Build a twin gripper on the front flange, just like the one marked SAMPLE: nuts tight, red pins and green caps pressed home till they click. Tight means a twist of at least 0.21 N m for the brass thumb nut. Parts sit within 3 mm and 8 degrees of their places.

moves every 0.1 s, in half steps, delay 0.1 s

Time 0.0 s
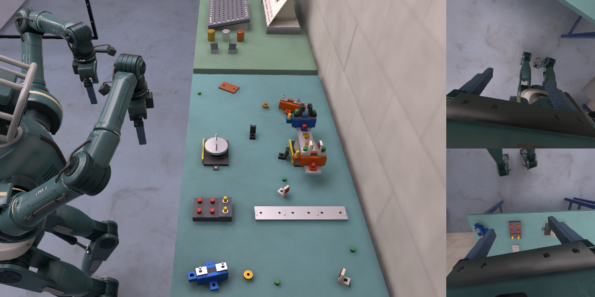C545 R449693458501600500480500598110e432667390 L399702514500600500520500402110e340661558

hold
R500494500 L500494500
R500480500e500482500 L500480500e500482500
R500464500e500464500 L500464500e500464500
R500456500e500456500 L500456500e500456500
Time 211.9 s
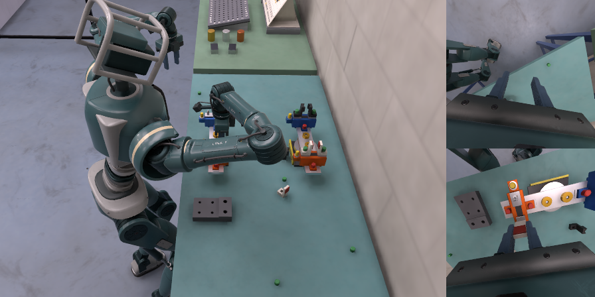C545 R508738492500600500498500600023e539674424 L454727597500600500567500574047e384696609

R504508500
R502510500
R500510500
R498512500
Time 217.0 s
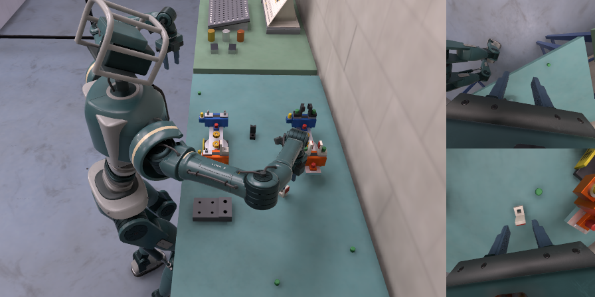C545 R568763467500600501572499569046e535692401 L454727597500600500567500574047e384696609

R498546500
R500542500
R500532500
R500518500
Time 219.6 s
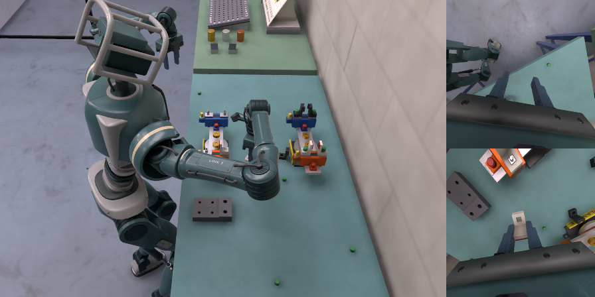C545 R534741479501600501537499593023e535683404 L454727597500600500567500574047e384696609

R406434537500470502500
R408440535500470502500
R408460535500470502500
R410488535500472502500e501460570
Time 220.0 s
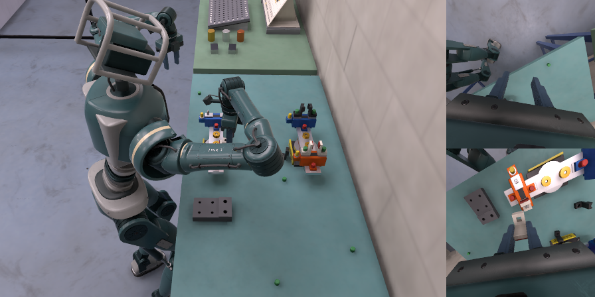C545 R513727487501600500515499599023e536672415 L454727597500600500567500574047e384696609

R434530525500480502500e505482560
R464564516500488502500e514510544
R486564506e514522526
R496544502e510518512
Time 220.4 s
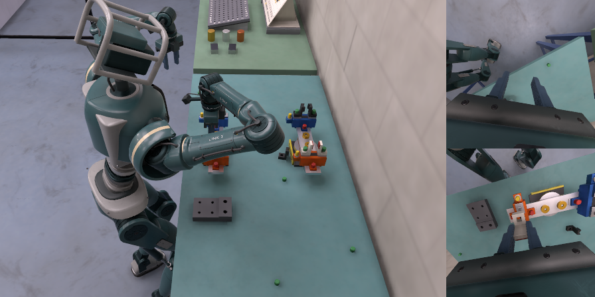C545 R499732492500600500499500600023e537668428 L454727597500600500567500574047e384696609

R498520502
hold
R500500500
hold
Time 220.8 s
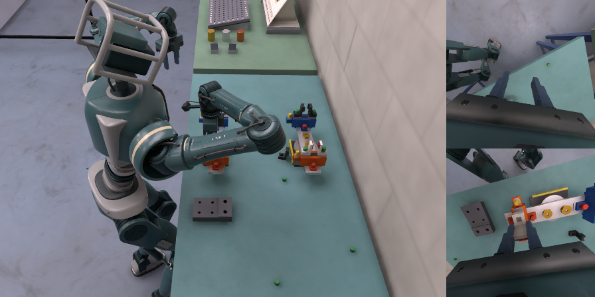C545 R499738492500600500499500600023e538670430 L454727597500600500567500574047e384696609

hold
R500504500
R502510498
R500512498500498500500
R500510500
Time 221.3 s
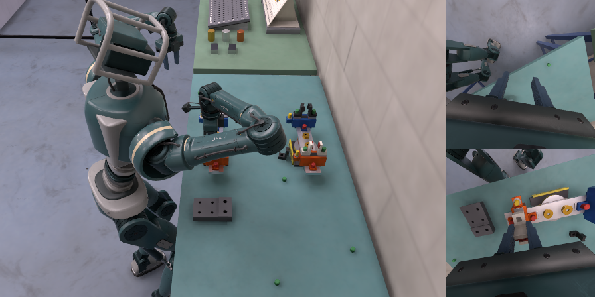C545 R499739492500600500499500600023e539671429 L454727597500600500567500574047e384696609

R500510500
R500512500
R500510500
R502508500
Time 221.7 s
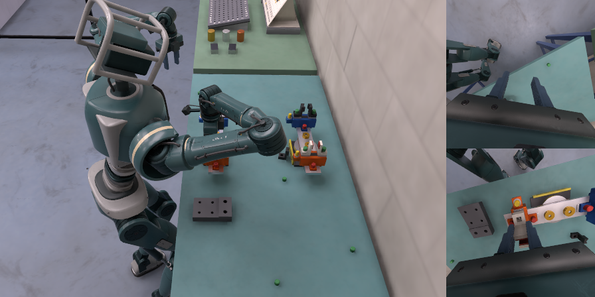C545 R499742492500600500498500600023e539672430 L454727597500600500567500574047e384696609

R502508500
R500506500
R500504500
hold
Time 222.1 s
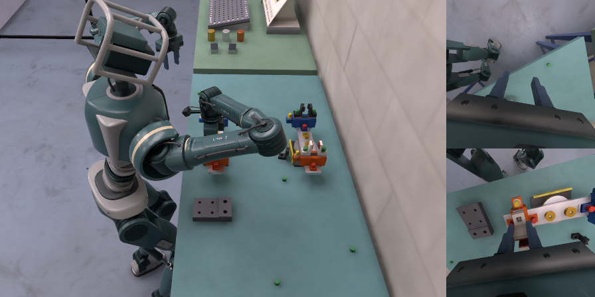C545 R499743492500600500498500600023e540673430 L454727597500600500567500574047e384696609

hold
R500506500
R500510500
R500512500
R500510500
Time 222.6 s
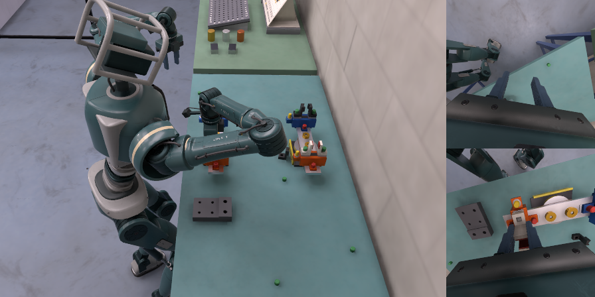C545 R499744492500600500498500600023e540674431 L454727597500600500567500574047e384696609

R500506500
hold
hold
R500504500500500500515
R500504500500500500509
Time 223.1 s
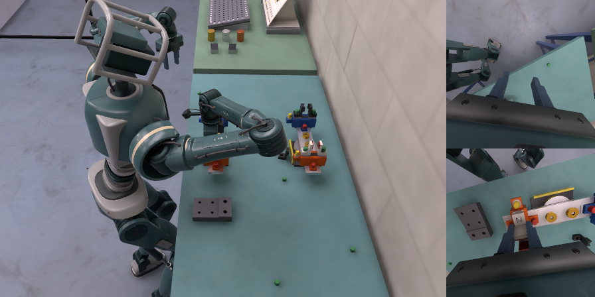C545 R499745492500600500498500600023e540674431 L454727597500600500567500574047e384696609

hold
hold
hold
hold
R500486500500500500514
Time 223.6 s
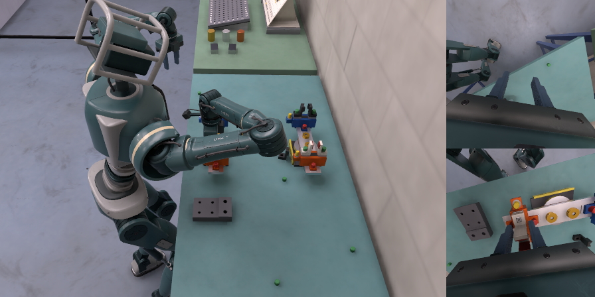C545 R499746492500600500498500600032e540674431 L454727597500600500567500574047e384696609

R502466500
R504442502e486470482
R514430504500502500500
R546450514500504500500
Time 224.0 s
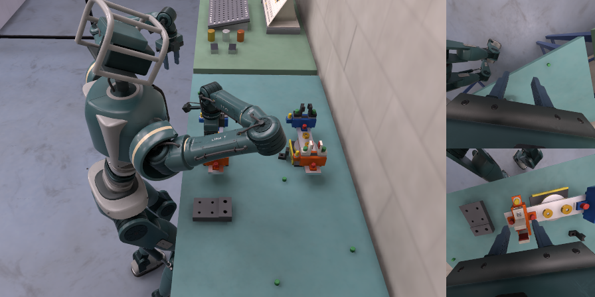C545 R500737492500600500498500600046e538671429 L454727597500600500567500574047e384696609

R580482525500506500500
R600512531500508500500e508522494
R608528533500508500500e510524502
R610532533500508498500e512526510
